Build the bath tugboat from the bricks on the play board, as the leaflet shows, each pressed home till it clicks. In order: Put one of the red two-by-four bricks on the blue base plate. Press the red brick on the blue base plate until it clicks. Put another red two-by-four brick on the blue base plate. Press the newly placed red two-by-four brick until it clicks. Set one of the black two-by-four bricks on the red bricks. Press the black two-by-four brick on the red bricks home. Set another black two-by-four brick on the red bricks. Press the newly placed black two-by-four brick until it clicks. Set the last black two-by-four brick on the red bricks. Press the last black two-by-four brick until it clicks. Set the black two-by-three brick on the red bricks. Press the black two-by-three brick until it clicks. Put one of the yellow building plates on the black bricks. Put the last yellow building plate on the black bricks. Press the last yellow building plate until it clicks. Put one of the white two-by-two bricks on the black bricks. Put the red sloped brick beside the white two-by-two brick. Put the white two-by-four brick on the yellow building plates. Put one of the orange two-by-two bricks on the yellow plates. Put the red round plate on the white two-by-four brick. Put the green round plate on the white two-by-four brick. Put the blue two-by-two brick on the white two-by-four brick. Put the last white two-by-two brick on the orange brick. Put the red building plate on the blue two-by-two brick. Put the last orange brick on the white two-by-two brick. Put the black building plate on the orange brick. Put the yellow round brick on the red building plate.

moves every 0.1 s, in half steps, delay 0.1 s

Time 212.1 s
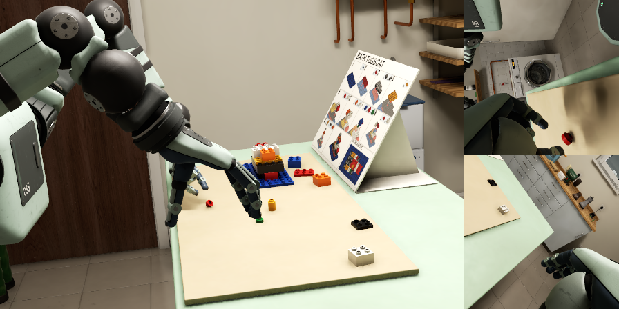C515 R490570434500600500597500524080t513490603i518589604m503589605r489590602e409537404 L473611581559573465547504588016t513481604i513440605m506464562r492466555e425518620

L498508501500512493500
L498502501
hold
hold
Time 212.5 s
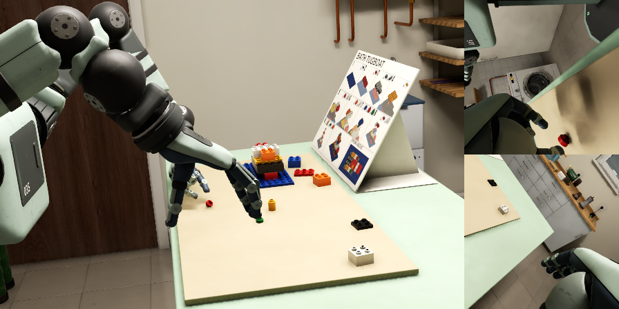C515 R490570434500600500597500524080t513490603i518589604m503589605r489590602e409537404 L473612581560569460556500583016t513481604i513440605m506464562r492466555e427520620

L502504496
L508510491
L514516488
L515518487
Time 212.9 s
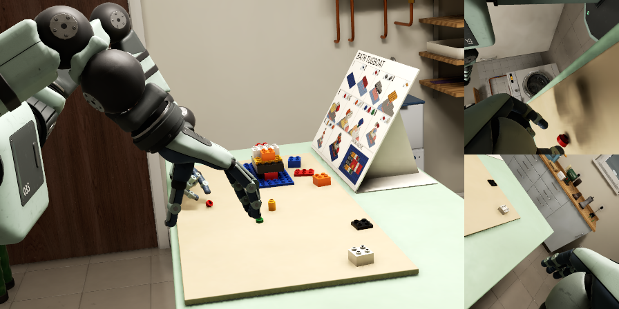C515 R490570434500600500597500524080t513490603i518589604m503589605r489590602e409537404 L474613580560570460556500583016t513481604i513440605m506464562r492466555e428521619

L514516488
L509510492499498498500
L503504498
hold
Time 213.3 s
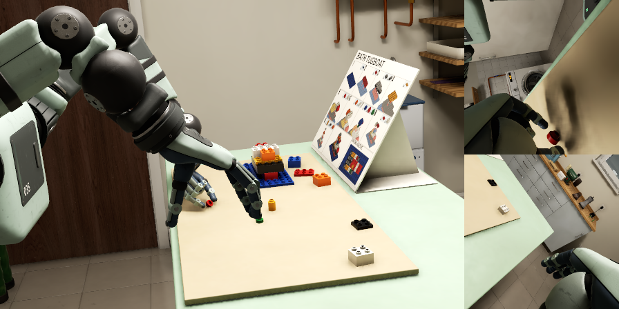C515 R490570434500600500597500524080t513490603i518589604m503589605r489590602e409537404 L477617577560569460555500583016t513481604i513440605m506464562r492466555e432524619

L497500499
hold
Lt500499500
L498500501t500496500i500504500
L498502501
Lt500496500i500504500
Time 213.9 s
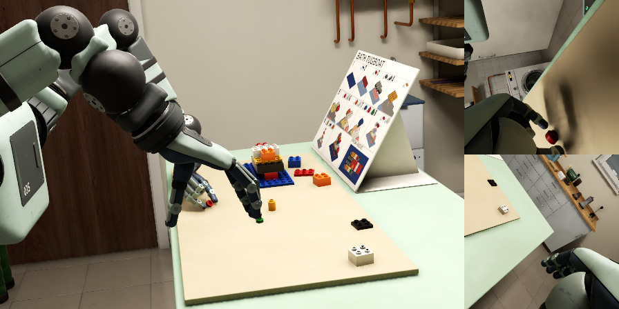C515 R490570434500600500597500524080t513490603i518589604m503589605r489590602e409537404 L477617577560569460555500583015t513480604i513441605m506464562r492466555e432524619

Lt500497500i500504500
Lt500497500i500504500
Lt500497500i500504500
Lt499497500i500504500
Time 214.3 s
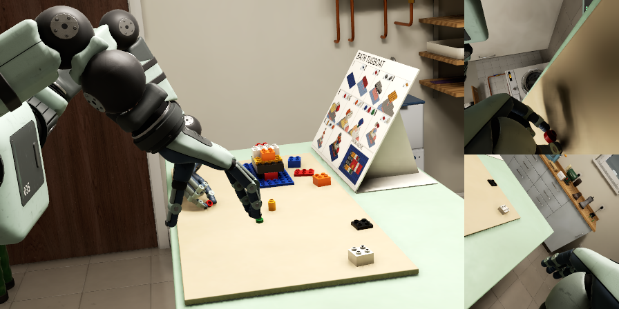C515 R490570434500600500597500524080t513490603i518589604m503589605r489590602e409537404 L477618577560569460555500583008t513475604i513446605m506464562r492466555e432525619

Lt499497500i500504500
Lt500499500i500502500
L498498501t501495498i501506498m499500499r500500499
L498492501t502491497i502509496m500500497r500500497
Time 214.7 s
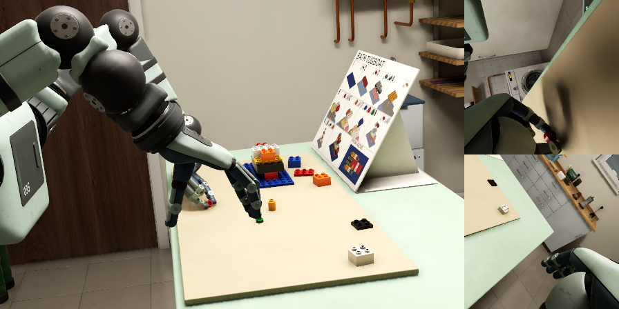C515 R490570434500600500597500524080t513490603i518589604m503589605r489590602e409537404 L477618577560569460555500583005t512474605i513448606m506464562r492466555e432525619

L498482501t501491497
L497470499t501490497i501509497m500500497
L500464500m500500497r500500498
L498476501r500500498
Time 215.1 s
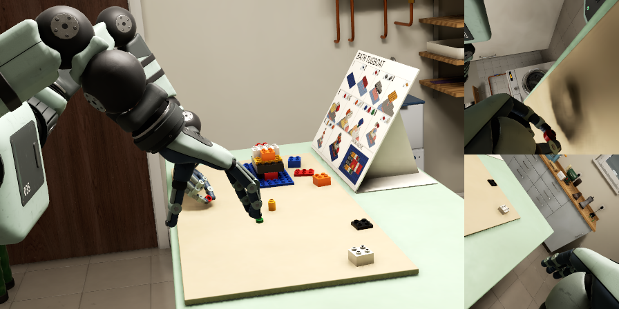C515 R490570434500600500597500524080t513490603i518589604m503589605r489590602e409537404 L477614577560569460555500583004t513473604i514450604m506464559r492466553e430522619

Lm500500497r500500498
hold
Lm500500497r500500498
L500498500501500502500
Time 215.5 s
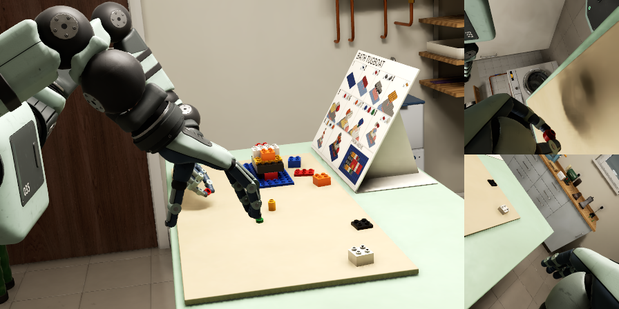C515 R490570434500600500597500524080t513490603i518589604m503589605r489590602e409537404 L477611577560569460555500583004t513473604i513450605m506464555r492466550e429520618

L502496499498492513500
L503494498495484524500m500499499r500499498
L504492500494480529500
L506492499493478532500
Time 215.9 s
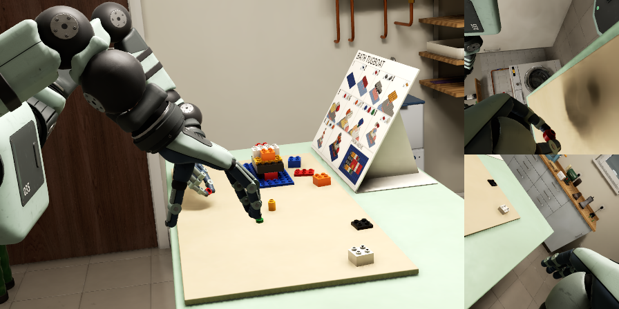C515 R490570434500600500597500524080t513490603i518589604m503589605r489590602e409537404 L478611577556574462550506586004t513473604i513450605m506463554r492466549e429520618

L506492499493478532500
L503494498495480531500r499499499
L504494500495480531500
L506494499495478531500
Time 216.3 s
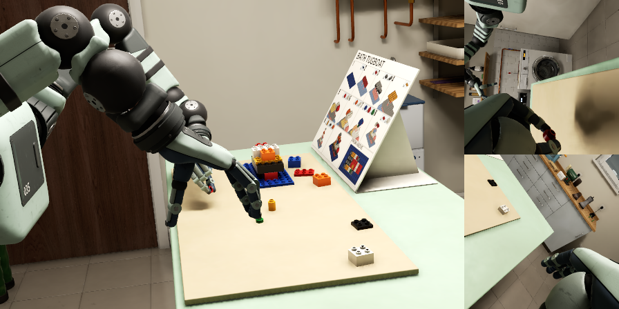C515 R490570434500600500597500524080t513490603i518589604m503589605r489590602e409537404 L479610577543584466533520592004t513473604i513450605m506463553r492465547e428521620

L506494499495478531500
L506496499494480529500
L508496498492480530500
L508498498493480532500
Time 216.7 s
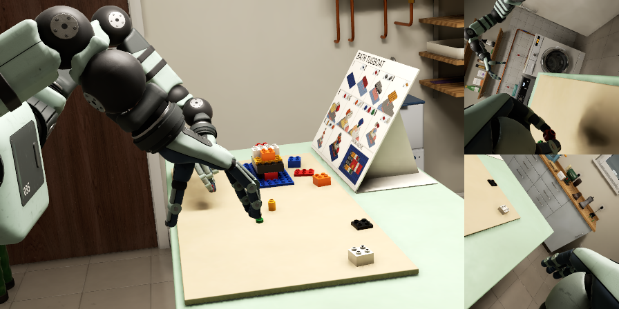C515 R490570434500600500597500524080t513490603i518589604m503589605r489590602e409537404 L480609577528591468512530595004t513473604i513450605m506463553r491464547e428523622

L508500498495480531500
L508500498494480529500
L506502499494478529500
L505504501495478531500
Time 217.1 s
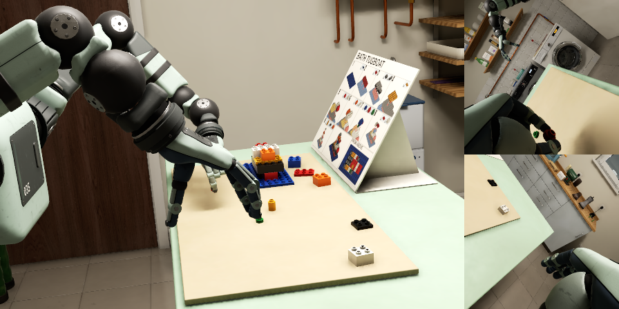C515 R490570434500600500597500524080t513490603i518589604m503589605r489590602e409537404 L482609576511594467490535593004t513473604i513450605m506463553r491464547e429525623

L505506501495480531500
L504506500494480529500
L504506500494480529500
L503506501495478531500
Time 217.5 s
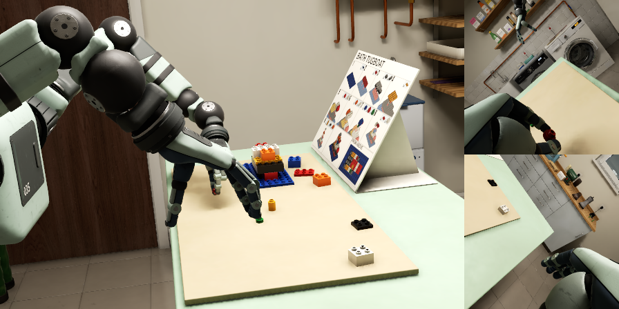C515 R490570434500600500597500524080t513490603i518589604m503589605r489590602e408537404 L483610576495593463467534588004t513473604i513450605m506463553r491464547e430529625

L503504501493478532500
L503504501494480529500
L503506501494480529500
L503508501495480531500
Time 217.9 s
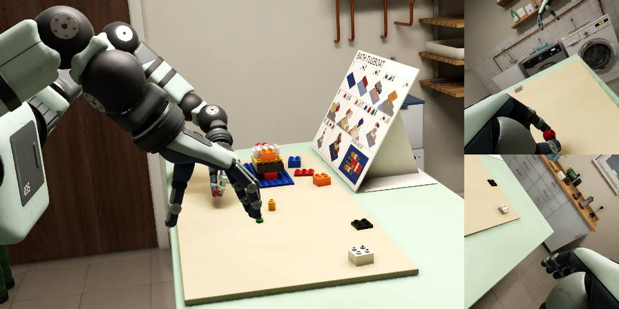C515 R490570434500600500597500524080t513490603i518589604m503589605r489590602e408537404 L484612576479587456445526579004t513473604i513450605m506463553r491464547e430533627

L501508502495480531500
L501508502493478532500
L501506502494478529500
L501506502494480529500
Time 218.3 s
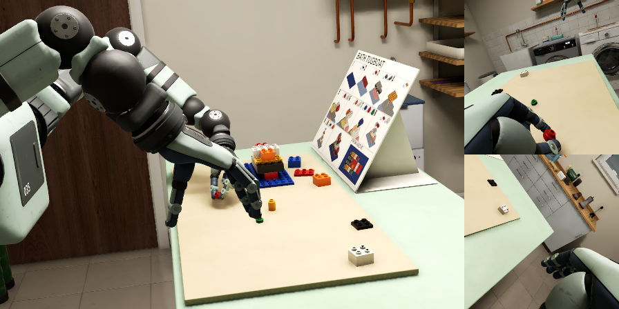C515 R490570434500600500597500524080t513490603i518589604m503589605r489590602e408537404 L484613576468579449430516569004t513473604i513450605m506463553r491464547e431536629

L501508502495480531500
L501510502494480529500
L500516500497486518500
L500520500
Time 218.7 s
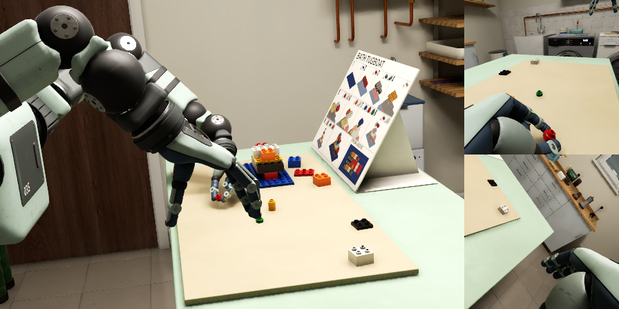C515 R490570434500600500597500524080t513490603i518589604m503589605r489590602e408537404 L484615576459568439418502557004t513473604i513450605m506463553r491464547e431539630

L497514499
hold
hold
hold
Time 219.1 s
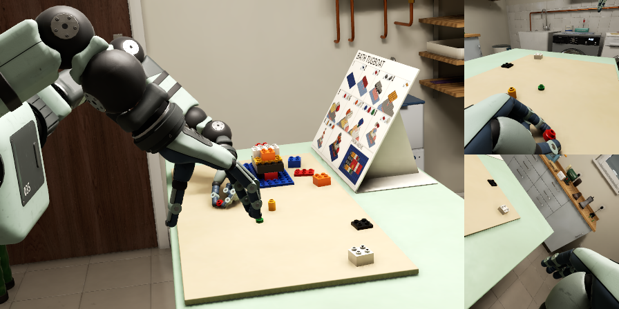C515 R490570434500600500597500524080t513490603i518589604m503589605r489590602e408537404 L484618575459567438417500555004t513473604i513450605m506463553r491464547e432541630

L498500501
Lt500493498i501507498
Lt500498500i500502500
L500500500t500501500i500499500
L500502500
L498500501t500501500i500499500
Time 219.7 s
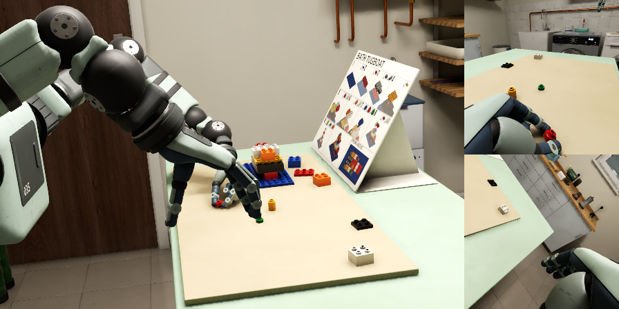C515 R490570434500600500597500524080t513490603i518589604m503589605r489590602e408537404 L484618575459567438417500555006t513474604i513449605m506463553r491464547e432541630

L500494504502500499500i500498500
L503486510505500497500t500503500i500496500
L502484508516498491500t499507500i499492500m500500502r500501502
L499484503525496483500t499507500i499492500m500501506r500501504
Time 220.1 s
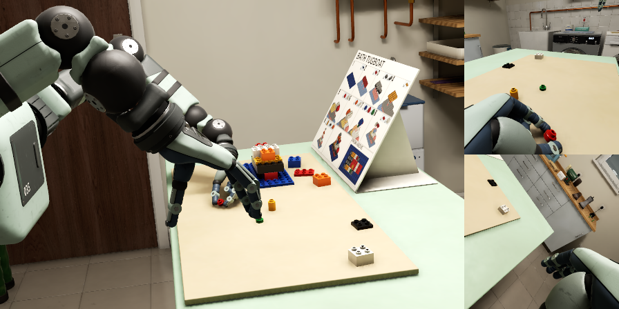C515 R490570434500600500597500524080t513490603i518589604m503589605r489590602e409537404 L485617576460569439417500555008t514475604i513447605m506463553r491464547e431540630

L497486499530496480500m500501506r500500505e486442476
L496488498533496481500m500500506r501501505e487444473
L498488497533496481500r501501504e490444467
L498488497531496482500t500501500m500500503r500501503
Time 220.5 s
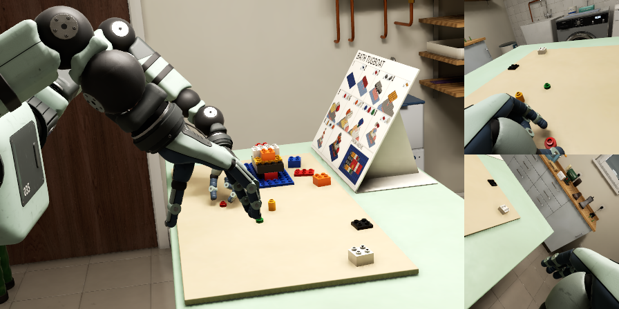C515 R490570434500600500597500524080t513490603i518589604m503589605r489590602e408537404 L485615577471584454415499553018t513482604i512439605m506464559r491465552e428528625

L495490496531496482500r500501502
L493490492531496482500
L493490492530496480500r500500501
L493490492530496480500
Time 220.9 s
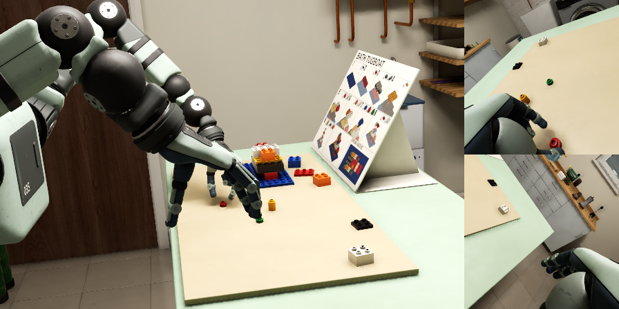C515 R490570434500600500597500524080t513490603i518589604m503589605r489590602e409537404 L485613577484596475413499550019t513483604i512439605m506464562r492467555e426516617

L492492493531496482500
L491494492529496483500
L494496494519498489500
hold
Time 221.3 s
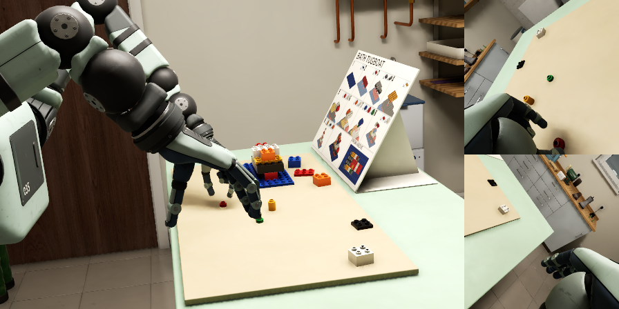C515 R490570434500600500597500524080t513490603i518589604m503589605r489590602e409537404 L484612575499600499412500547019t513483604i512439605m506464562r492466555e424507605

hold
hold
Lt500501501i500498501
Lt500507501i500492501
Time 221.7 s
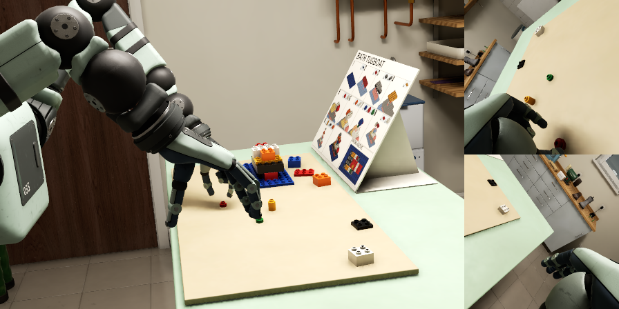C515 R490570434500600500597500524080t513490603i518589604m503589605r489590602e409537404 L485612575500600500412500547019t513483604i512439605m506464562r492466555e424507604

Lt500516501i500483501
Lt500523499i500477498
Lt500521498i501481497
hold
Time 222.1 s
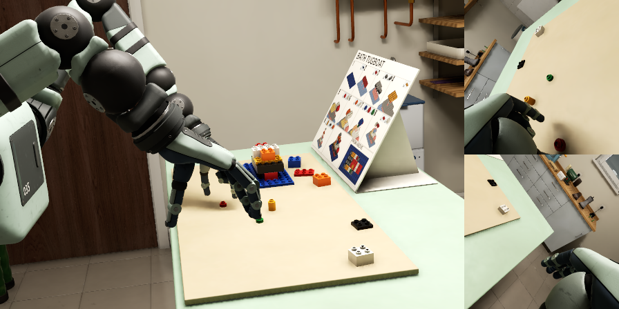C515 R490570434500600500597500524080t513490603i518589604m503589605r489590602e409537404 L485611575500600500412500547041t512497605i512422606m506464562r492466555e424507604

hold
hold
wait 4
L499502503500498500500t500493501i499509500
L500506504500496500500t500490498i499513495
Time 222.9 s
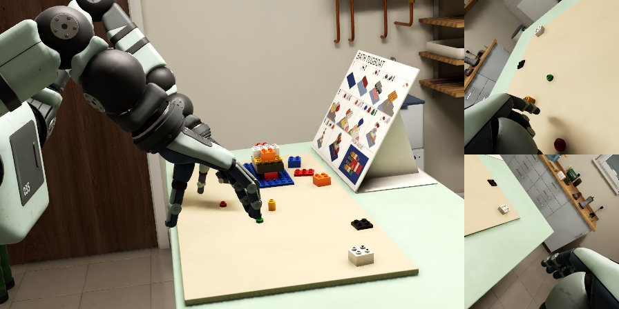C515 R490570434500600500597500524080t513490603i518589604m503589605r489590602e409537404 L485612575500600500411500546060t512510603i513412604m506464562r492466555e424507604

L501510506500494500500t500487493i500514491
L501510506500494500500t500488488i500511488
L501510506499494498500t500489489i501509492
L501510506499494498500t501490493i501510496
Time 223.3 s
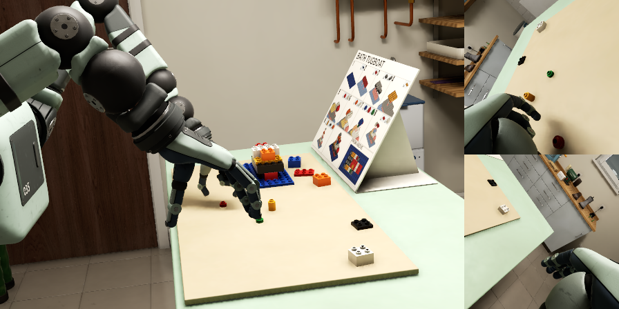C515 R490570434500600500597500524080t513490603i518589604m503589605r489590602e409537404 L485613576500600500410500543037t513496598i513429595m506464562r492466555e426508604

L499510505500494500500t501490497i501510499
L499510505t501491499i501510500
L498512504500496500500t501491499i501505500
L500512504500494500500t501492499i501505500
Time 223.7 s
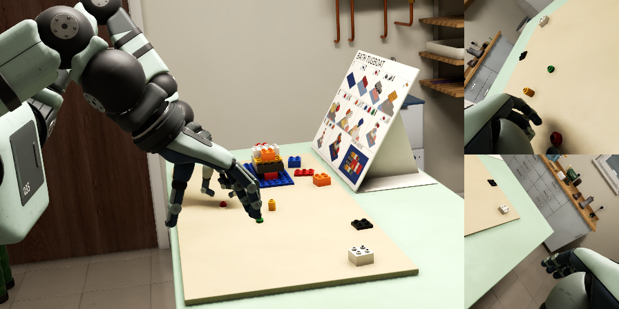C515 R490570434500600500597500524080t513490603i518589604m503589605r489590602e409537404 L486616577500600500408500540017t514482591i514442592m506464562r492466555e428510605

L499512503500494500500t499503499i500502499
L499510503500496500500t499506500i500501500
L498510501t500503500i500501500
L498508501t501497500
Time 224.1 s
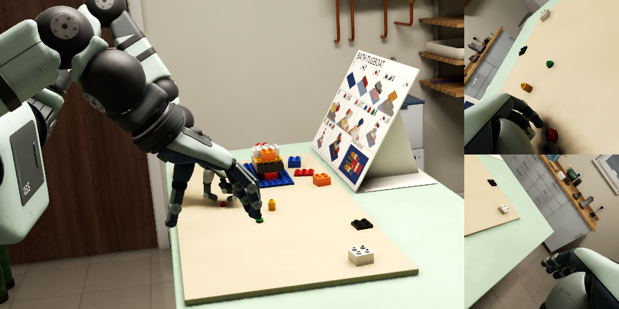C515 R490570434500600500597500524080t513490603i518589604m503589605r489590602e409537404 L486619578500600500407500536015t513482590i514445591m506464562r492466555e429511604

L498506501
Lt501495500
Lt500499500i500502500
Lt500497499i501504499m500500498r500500498
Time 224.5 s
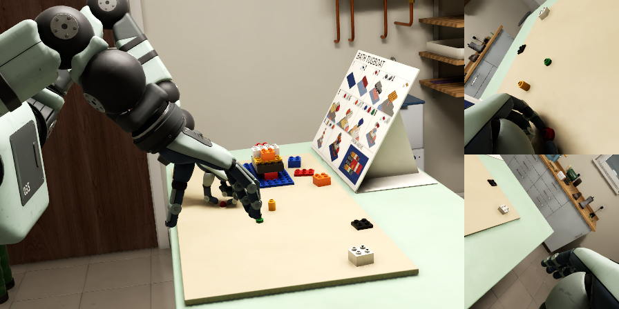C515 R490570434500600500597500524080t513490603i518589604m503589605r489590602e409537404 L486620578500600500407500536011t514478590i515445591m506464562r492466555e430512604

Lt500498500i500501500m499500500r500500501
Lt500496500i500503500r500500501
Lt500496501i500504501m500500501r500500501
hold
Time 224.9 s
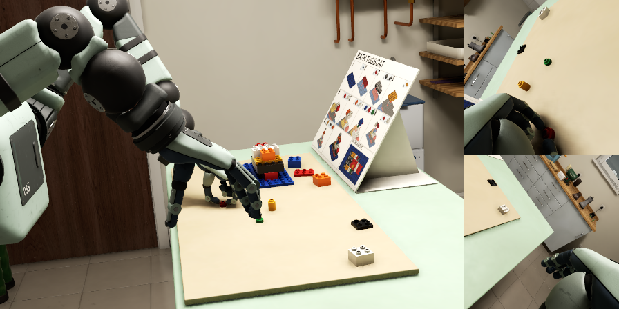C515 R490570434500600500597500524080t513490603i518589604m503589605r489590602e409537404 L486620578500600500407500536007t515476590i515448591m505464562r492466556e430512604

Lt500497500i501505500
Lt500500499i500501499
Lt501498498i501504498m500500499r500500498
Lt501497498m500500497
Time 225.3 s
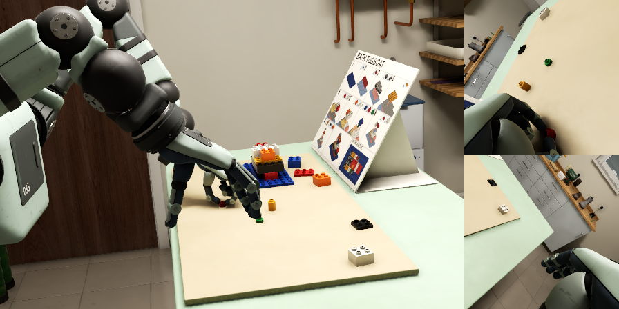C515 R490570434500600500597500524080t513490603i518589604m503589605r489590602e409537404 L486620578500600500407500536004t514474591i515451592m506464562r492466556e430512604

Lt501495498i501505498r500500497
Lt500494498m500500497
Lt500493497i501506497m500500497r500500498
Lr500500498
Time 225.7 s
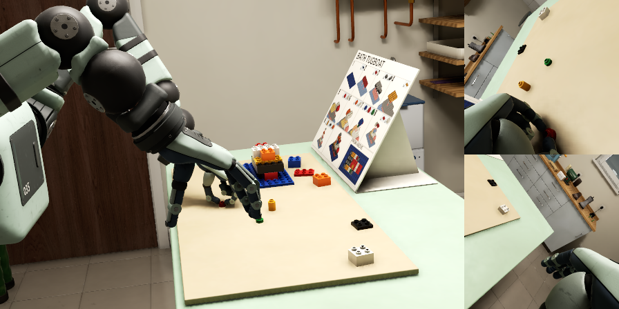C515 R490570434500600500597500524080t513490603i518589604m503589605r489590602e409537404 L486620578500600500407500536004t515474591i516451592m506464559r492466553e430512604

Lm500500497r500500498
hold
Lm500500497r500500498
L498498501
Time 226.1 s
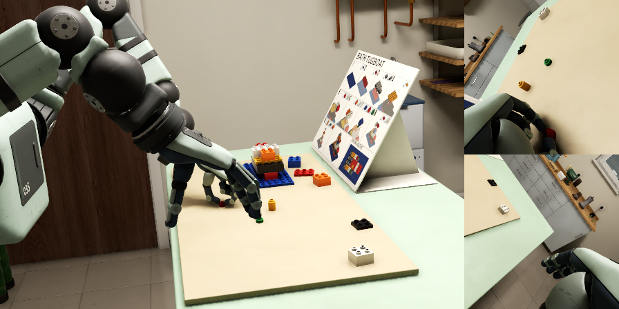C515 R490570434500600500597500524080t513490603i518589604m503589605r489590602e409537404 L486620578500600500407500536004t514474591i516451592m506464555r492466550e430512604

L497490502
L497478502t501493497m500499499r500499498
L497466502
L498462501
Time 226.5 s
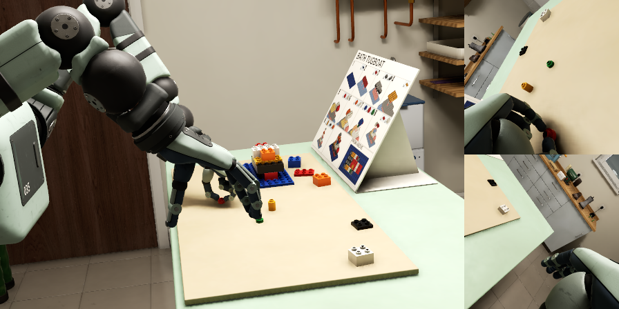C515 R490570434500600500597500524080t513490603i518589604m503589605r489590602e409537404 L485617578500600500407500536004t514474591i516451592m506463553r492466548e429510604

L498476501
Lr500499499
L499498503
hold
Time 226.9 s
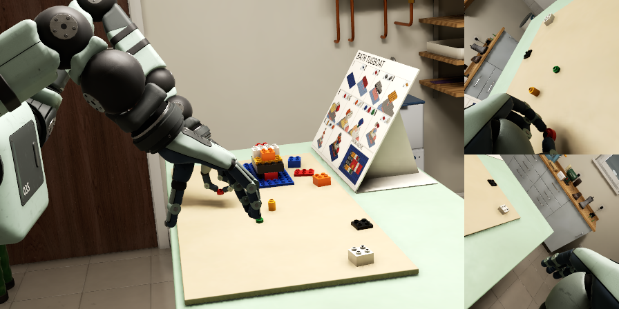C515 R490570434500600500597500524080t513490603i518589604m503589605r489590602e409537404 L485613578500600500407500536005t514474591i516451592m506463553r492465547e425507603

L499496503
L501484506500496500500
L506470515500494500500
L514466536500484500500
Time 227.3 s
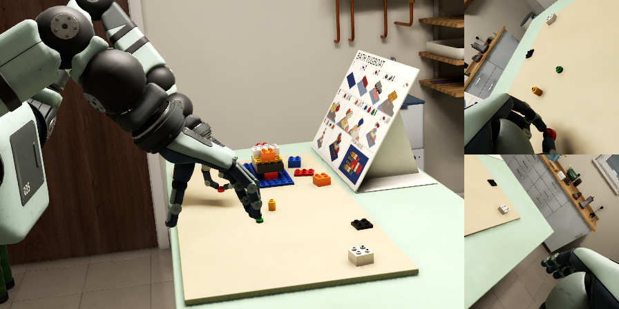C515 R490570434500600500597500524080t513490603i518589604m503589605r489590602e409537404 L486611579499600500406500535005t514474591i516451592m506463553r492464547e424506603

L521468557500474500500
L528474572499468498500
L529480578500466500500
L528480581500466500500
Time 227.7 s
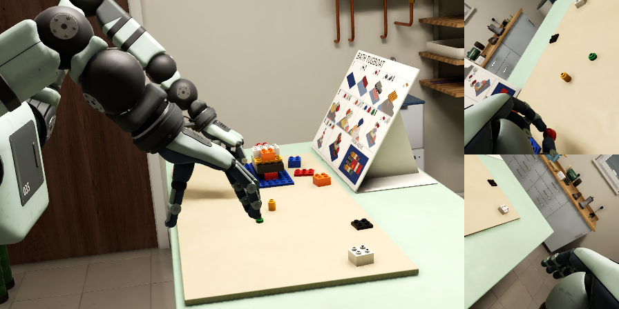C515 R490570434500600500597500524080t513490603i518589604m503589605r489590602e409537404 L491604591500600500401500516004t514474591i516451592m506463553r492464547e420504604

L527478579502466499500
L527478579502466499500
L528478581500464500500
L530480580500464500500
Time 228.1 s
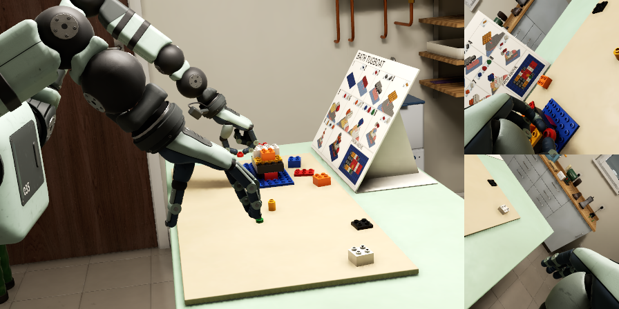C515 R490570434500600500597500524080t513490603i518589604m503589605r489590602e409537404 L498599610500600500401500487004t514474591i516451592m506463553r492464547e420505606

L530482575500466500500
L527490570502470499500
L522498561502474499500
L513510543500484500500
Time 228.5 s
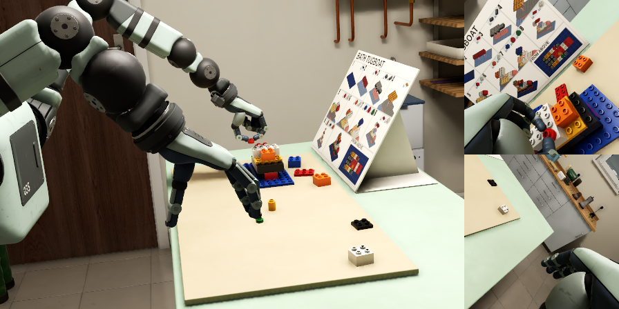C515 R490570434500600500597500524080t513490603i518589604m503589605r489590602e409537404 L504597625500600500407500464004t514474591i516451592m506463553r492464547e424508606

L505518525500492500500
L500514512
L499504503
hold
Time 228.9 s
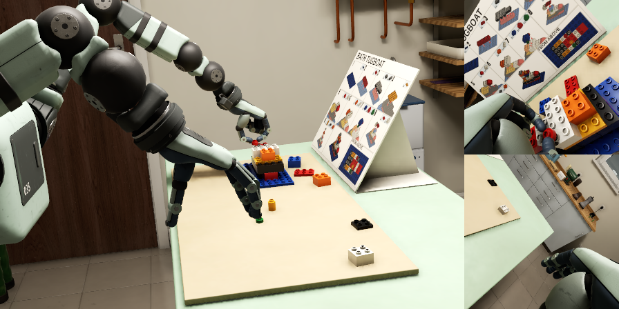C515 R490570434500600500597500524080t513490603i518589604m503589605r489590602e408537404 L505600629499600500408499461004t514474591i516451592m506463553r492464547e426510607

hold
hold
hold
L498502501
L496504500
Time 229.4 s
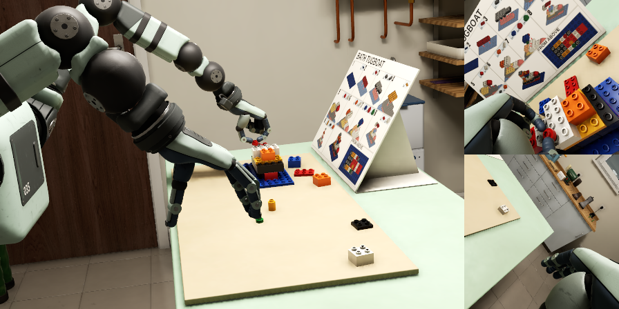C515 R490570434500600500597500524080t513490603i518589604m503589605r489590602e408537404 L505600629500600500408500461004t514474591i516451592m506463553r492464547e426510607

L496504500
hold
hold
L500498500499500498500
L499498498496500498500
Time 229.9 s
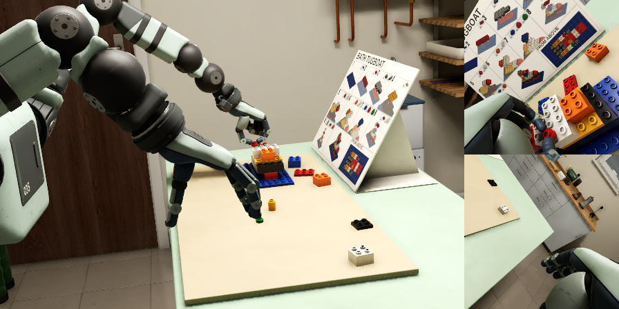C515 R490570434500600500597500524080t513490603i518589604m503589605r489590602e409537404 L505601629500600500408500461004t514474591i516451592m506463553r492464547e426510608

hold
hold
hold
L498502501
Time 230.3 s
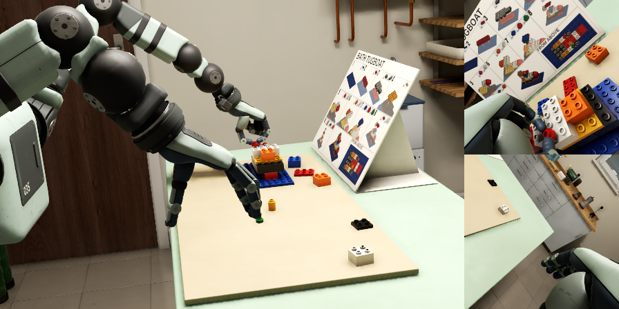C515 R490570434500600500597500524080t513490603i518589604m503589605r489590602e409537404 L505601628501600498408500461004t514474591i516451592m506463553r492464547e426510608

L497504502
hold
L498502501
hold
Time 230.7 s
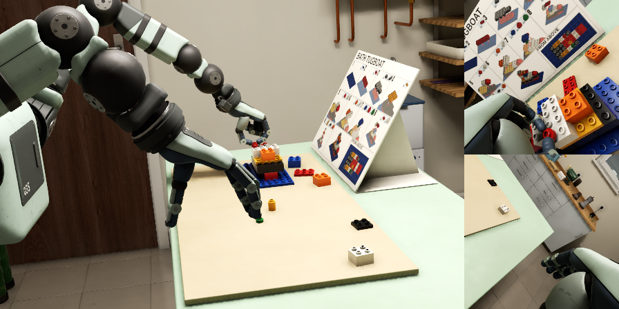C515 R490570434500600500597500524080t513490603i518589604m503589605r489590602e409537404 L505601628501600498408500461004t515474591i516451592m506463553r492464547e426510609

hold
L498500501
L498500504
Lt502493497
hold
